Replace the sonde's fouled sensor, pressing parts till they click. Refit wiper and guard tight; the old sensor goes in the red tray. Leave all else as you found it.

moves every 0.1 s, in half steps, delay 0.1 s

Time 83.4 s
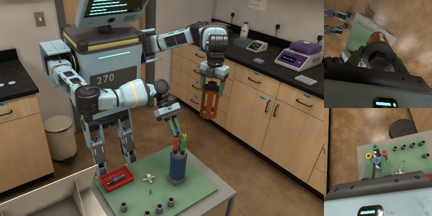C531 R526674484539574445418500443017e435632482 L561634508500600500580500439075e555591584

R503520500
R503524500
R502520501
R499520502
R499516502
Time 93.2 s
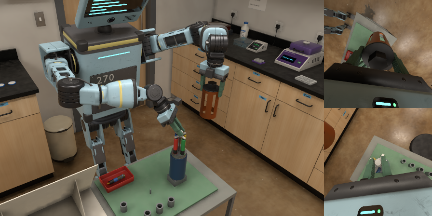C531 R531668480560578482471500404019e423620474 L561634508500600500580500439075e555591584

R498510499
R498506499
R498502499
R500500500
hold
R498498499
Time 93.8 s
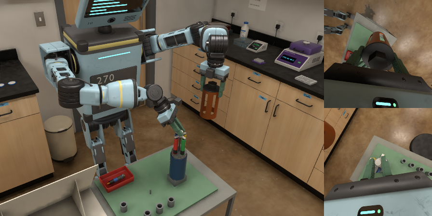C531 R531668480560578482471500404019e423620473 L561634508500600500580500439075e556591584

hold
hold
R500500500499500502519
R500502500
hold
hold
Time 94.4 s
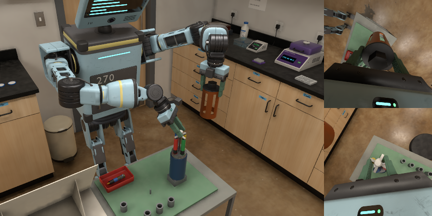C531 R531668479559578482471500404038e424620474 L561634508500600499580499439075e555591584

hold
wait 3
R487484505e486484495 L485498489
R470468508501500498532e473474490 L470496476
R447464511501498496500e451476479 L449492458
R427474516497498493500 L433492447
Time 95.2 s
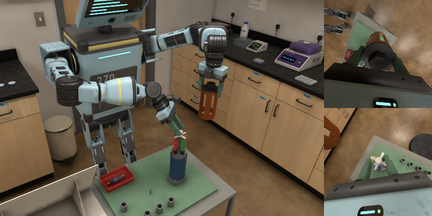C531 R528665481560578482471500404039e421617473 L558634505500600500580500439075e554591582

R411502517497496488500 L423494440
R406524518496494482500 L421488438
R406538521496494482500 L419488437
R415536523497496483500 L423494440
R434526517498496486500 L439510451
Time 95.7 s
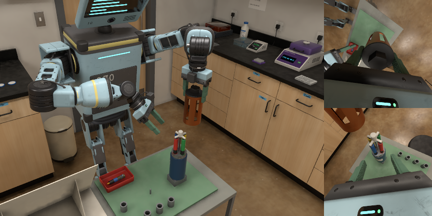C531 R505667486569570482475500403070e398621465 L538632490500600500580500439075e541590566

R457518511499498492500e452520498 L460534466
R481510506 L482554484
L496566495
R502502501500498500500 L502574501e518524503
L502578501
